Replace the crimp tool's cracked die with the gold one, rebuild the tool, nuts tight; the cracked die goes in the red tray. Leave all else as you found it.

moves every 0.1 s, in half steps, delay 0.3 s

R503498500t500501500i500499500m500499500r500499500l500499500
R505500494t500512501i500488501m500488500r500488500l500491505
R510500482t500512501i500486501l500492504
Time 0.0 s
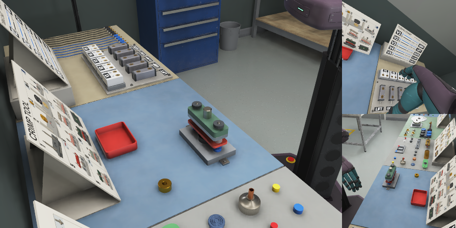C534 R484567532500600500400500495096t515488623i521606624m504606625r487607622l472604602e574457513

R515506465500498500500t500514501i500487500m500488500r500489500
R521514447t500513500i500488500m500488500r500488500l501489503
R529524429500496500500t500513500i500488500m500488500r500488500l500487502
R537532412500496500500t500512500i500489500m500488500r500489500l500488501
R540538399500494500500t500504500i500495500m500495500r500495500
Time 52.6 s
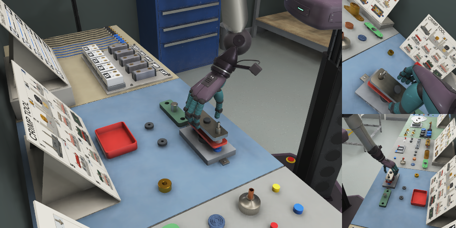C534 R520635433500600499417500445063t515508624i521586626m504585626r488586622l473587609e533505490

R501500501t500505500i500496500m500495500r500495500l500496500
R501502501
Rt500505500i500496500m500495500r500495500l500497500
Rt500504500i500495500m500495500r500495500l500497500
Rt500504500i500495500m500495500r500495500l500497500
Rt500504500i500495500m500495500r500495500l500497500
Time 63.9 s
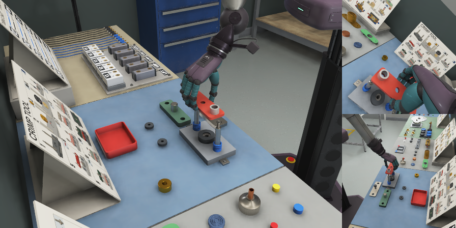C534 R515619434500600500417500444045t516516624i521577625m503575626r487573622l472572609e540489493

R408536530500500500500
R414546530
R423560525
R435572522
R449582518
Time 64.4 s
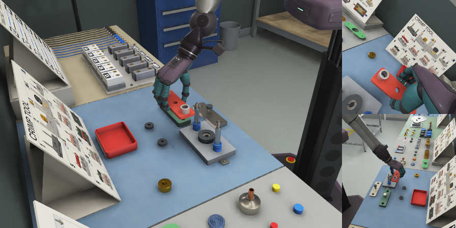C534 R493625441501600500417500444045t515516624i521576625m503575626r487573622l472572609e536498497

R463586515500498500500
R478580510
R490570505
R497552503499500501500
R500536503e492550515
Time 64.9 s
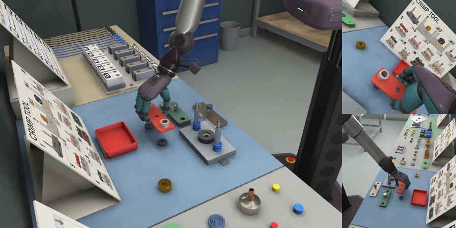C534 R480642444501600500418501443045t515516624i521576625m503575626r487573622l472572609e530516499

R501518501e496528513
hold
hold
hold
R501498501t500520496i499489498m501493498
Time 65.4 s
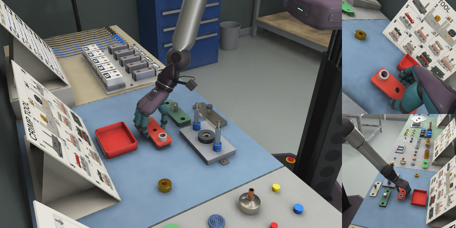C534 R479652445501600500418501443045t515516624i521576625m503575626r487573622l472572609e528525501

R501496501t500507499i500496499m500498499r500499500
R501486501t500499500i500501500m500501500r500501500l500501500
R503474503t500497500i500503500m500503500r500504500l500504500
R507456501500496500500t500496500i500505500m500505500r500505500l500506500
R514440499500492500500t500491500i500510500m500511500r500513500l501513500
R527422494500486500500t500494500i500507500m500509500
R543408491500482500500
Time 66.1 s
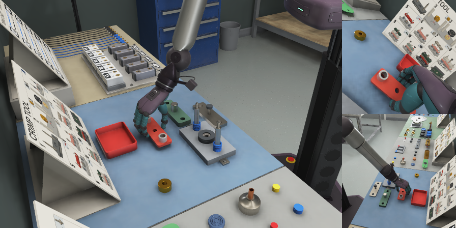C534 R479650445501600500418500443049t515513624i521578625m504576626r487574622l472573609e528524501

R563402484500480500500l500502500
R580400480500480500500t500501500l500502500
R594406474500478500500l500502500
R601414472500478500500l500502500
R608432470500478500500
